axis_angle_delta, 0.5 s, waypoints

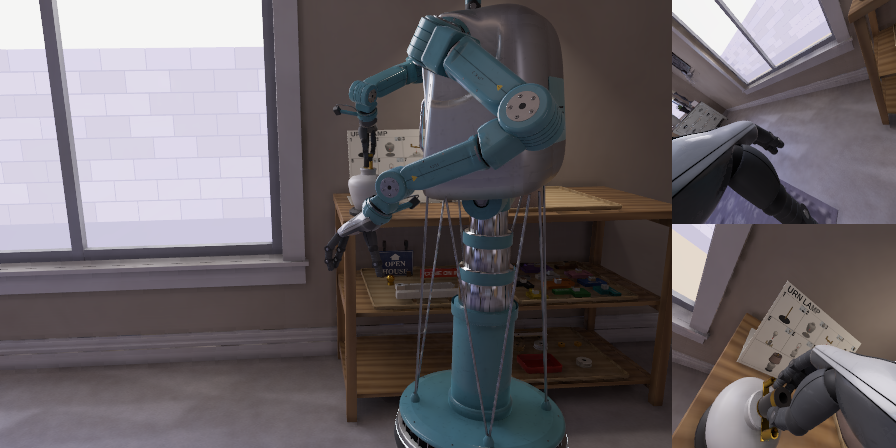R 465 -187 940, 1 0 -100, 25 -97 1, 23, tips 13 28 124, 24 64 125, 5 67 125. L 179 374 747, 0 0 -100, -100 0 0, 96, tips 15 12 123, 21 -106 124, 4 -106 125. Base. Camera -387 1330 1097, 53 -82 -22, -84 -54 -2

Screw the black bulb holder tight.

right position: 0.0 0.1 -0.1; rotation: -0.06 0.68 -0.73 1.2; gripper: 3.9; thumb: 0.1 -0.9 0.1; index: 0.0 1.1 0.0; middle: 0.0 1.0 0.0
left position: 0.0 0.0 0.0
